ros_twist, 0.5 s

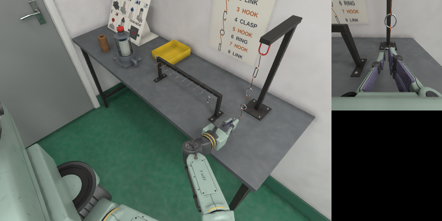R 813 -38 78, 98 6 -21, 6 -100 0, 11. Base. Camera 316 -281 738, 38 54 -75, 78 -62 -5

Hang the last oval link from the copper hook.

twist: {linear: {x: 0.016, y: -0.011, z: -0.003}, angular: {x: 0.00, y: 0.00, z: -0.01}}
gripper: {position: 0.008}
cmd_vel: {linear: {x: 0.000, y: 0.000}, angular: {z: 0.000}}
